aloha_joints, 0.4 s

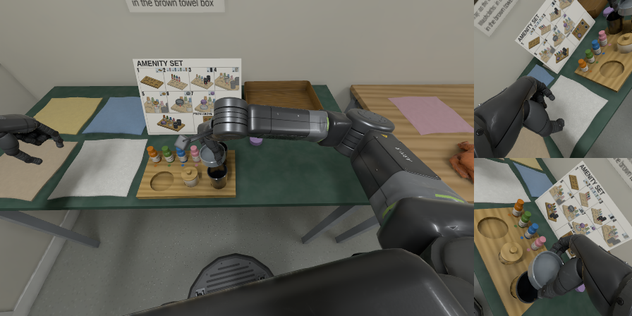R joints 72 27 -76 116 43 -85 63, 439 -11 156, 0 -1 -100, 94 34 -1, 73, tips 14 -3 125, 24 86 126, 6 85 125, -10 43 56, -22 42 51. L joints 38 64 -12 96 83 -83 -20, 468 410 222, 0 0 -100, -82 57 0, 27, tips 15 -18 124, 16 -76 125, 6 -43 74, -10 -40 66, -21 -39 60. Torso joints 329. Base. Head -12 52. Camera 74 -13 593, 59 -13 -80, -21 -98 1
[0.660, 1.115, -0.210, 1.668, 1.450, -1.452, -0.355, 0.28, 0.015, -0.018, 0.124, 0.016, -0.076, 0.125, 0.006, -0.043, 0.074, -0.010, -0.040, 0.066, -0.021, -0.039, 0.060, 1.250, 0.475, -1.323, 2.021, 0.758, -1.489, 1.097, 0.76, 0.014, -0.003, 0.125, 0.024, 0.086, 0.126, 0.006, 0.085, 0.125, -0.010, 0.043, 0.056, -0.022, 0.042, 0.051, 0.329, 0.000, 0.000, 0.000, -0.209, 0.909]

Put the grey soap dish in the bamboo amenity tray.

[0.660, 1.115, -0.210, 1.670, 1.450, -1.452, -0.353, 0.28, 0.015, -0.018, 0.124, 0.016, -0.076, 0.125, 0.006, -0.043, 0.074, -0.010, -0.040, 0.066, -0.021, -0.039, 0.060, 1.263, 0.266, -1.350, 1.860, 0.741, -1.452, 1.033, 0.61, 0.015, 0.019, 0.126, 0.023, 0.076, 0.125, 0.006, 0.073, 0.124, -0.010, 0.043, 0.056, -0.021, 0.041, 0.051, 0.330, 0.000, 0.000, 0.000, -0.209, 0.908]
